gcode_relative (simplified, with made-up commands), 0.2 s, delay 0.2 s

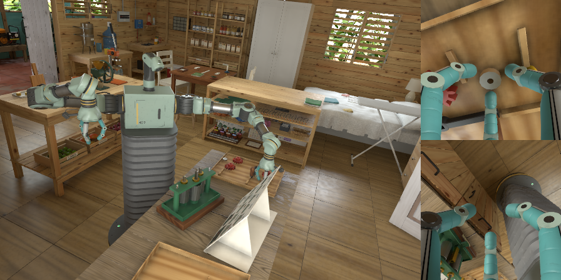R 409 -283 329, 0 0 -100, -96 29 0, 46, tips 0 -31 147, 27 16 147, -27 15 146. L 411 621 23, 0 0 -100, 88 -47 0, 44, tips 0 30 147, 26 -15 146, -26 -15 147. Base. Camera 1612 -158 910, -85 30 -43, 28 95 10

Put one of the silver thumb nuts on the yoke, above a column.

T1 G91 G1 X0.0 Y0.0 Z0.0 A0.0 B0.0 C0.0 S45.8
T2 G91 G1 X0.0 Y0.0 Z0.0 A0.0 B0.0 C0.0 S34.3
T2 M100 (thumb) 0.0 -2.5 0.0
T2 M100 (index) -2.1 1.0 0.0
T2 M100 (middle) 2.1 1.5 0.0
